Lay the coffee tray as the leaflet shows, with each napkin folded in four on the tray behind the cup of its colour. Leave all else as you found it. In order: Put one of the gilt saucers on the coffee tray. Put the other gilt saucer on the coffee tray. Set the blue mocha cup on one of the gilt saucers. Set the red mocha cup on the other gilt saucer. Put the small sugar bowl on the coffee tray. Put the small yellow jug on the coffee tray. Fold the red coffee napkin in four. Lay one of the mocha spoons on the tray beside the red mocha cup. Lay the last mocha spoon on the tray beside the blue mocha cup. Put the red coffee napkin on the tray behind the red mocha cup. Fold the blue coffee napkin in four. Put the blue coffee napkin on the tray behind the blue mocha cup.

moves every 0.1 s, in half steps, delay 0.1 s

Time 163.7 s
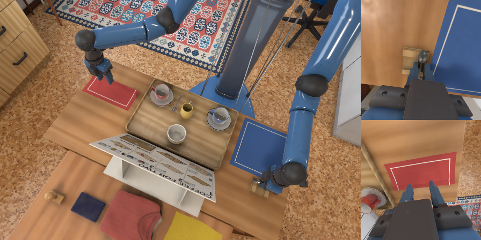C565 R431710396506600498409507540043e499655431 L602728285501600500541500591006e627653359

hold
hold
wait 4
L502490501
L501478503
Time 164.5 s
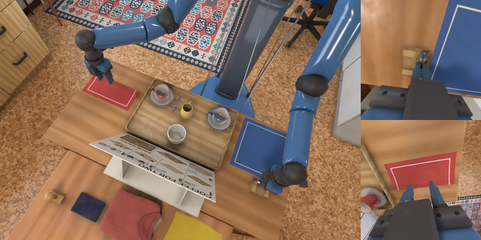C565 R431710395506600498409507540043e499655431 L602727285501600500541500591005e627654359

L495466509500496500500
L488460517500492500500
L476460536500484500500
L463464555502474501500
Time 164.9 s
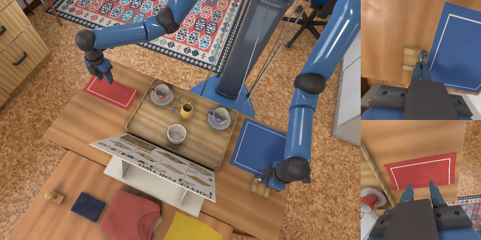C565 R431710395506600498409507540043e499655431 L600719289501600500534500594005e627657364

L456466563502470501500
L453466566500468500500
L453468566500468500500
L454472564502468501500
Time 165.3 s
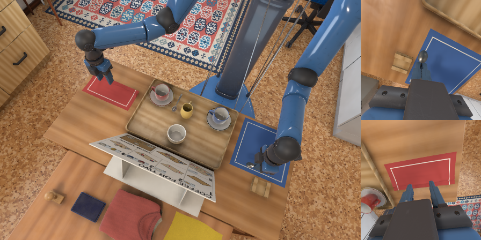C565 R431710396506600498409507540043e499655431 L590711303500600499511501599005e626661374

L454478562502468501500
L455484560502466501500
L458488559502466501500
L459492555500468500500
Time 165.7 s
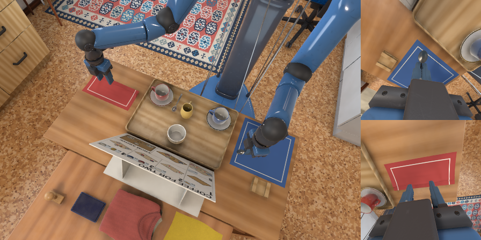C565 R431710395506600498409507540043e499655431 L580707317500600500485500599005e625664381

L459494555500468500500
L460494553502468501500
L460496552502468501500
L460496553500466500500
